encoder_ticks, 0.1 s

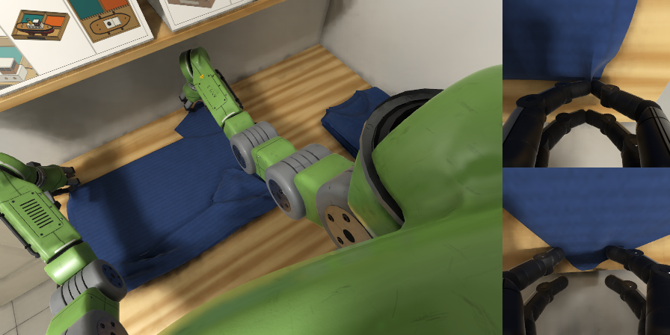R joints -1 39 8 52 152 92 64, 735 -186 823, 37 0 -93, 0 100 0, 44, tips 18 -30 147, 18 30 146, -18 29 147, -18 -29 147. L joints 13 16 16 81 148 112 42, 628 298 838, 38 -1 -93, 0 100 0, 0, tips 18 9 145, 18 -2 142, -18 -5 143, -18 5 142. Torso joints 682. Base. Camera 90 -32 1509, 40 -24 -89, -51 -86 0
2036,2489,2134,2645,3782,3091,2776,44,18,-30,147,18,30,146,-18,29,147,-18,-29,147,2192,2232,2233,2970,3737,3322,2522,0,18,9,145,18,-2,142,-18,-5,143,-18,5,142,682,0,0,2048

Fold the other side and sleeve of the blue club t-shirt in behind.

2036,2491,2130,2641,3786,3082,2780,46,18,-31,147,18,31,146,-18,31,146,-18,-31,147,2192,2233,2232,2969,3737,3322,2523,0,18,-16,130,18,24,123,-18,25,123,-18,-25,122,682,0,0,2048
